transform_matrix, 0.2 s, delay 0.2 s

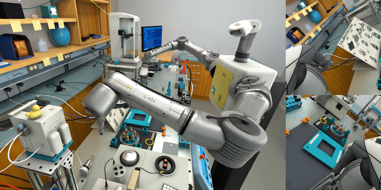R 571 -407 193, 0 0 -100, 17 99 0, 5, tips 16 34 134, 17 65 135, 7 47 77, -11 43 68. L 726 334 351, 13 -23 -97, -50 83 -26, 104, tips 9 10 133, 25 -112 135, 6 -113 135, -11 -113 131. Base. Camera 528 829 731, 4 -89 -46, -100 -6 3
right matrix: -0.985 0.171 -0.004 0.571 0.171 0.985 0.001 -0.407 0.004 0.000 -1.000 0.193; gripper: 0.005; thumb: 0.016 0.034 0.134; index: 0.017 0.065 0.135; middle: 0.007 0.047 0.077; ring: -0.011 0.043 0.068
left matrix: -0.859 -0.496 0.131 0.726 -0.513 0.828 -0.227 0.334 0.004 -0.262 -0.965 0.351; gripper: 0.104; thumb: 0.009 0.010 0.133; index: 0.025 -0.112 0.135; middle: 0.006 -0.113 0.135; ring: -0.011 -0.113 0.131
base: 0.000 0.000 0.000

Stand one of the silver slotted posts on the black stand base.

right matrix: -0.985 0.172 -0.002 0.574 0.172 0.985 0.001 -0.395 0.002 0.000 -1.000 0.230; gripper: 0.000; thumb: 0.018 0.057 0.126; index: 0.021 0.044 0.127; middle: 0.007 0.047 0.072; ring: -0.011 0.045 0.063
left matrix: -0.859 -0.496 0.130 0.726 -0.513 0.828 -0.227 0.334 0.005 -0.262 -0.965 0.351
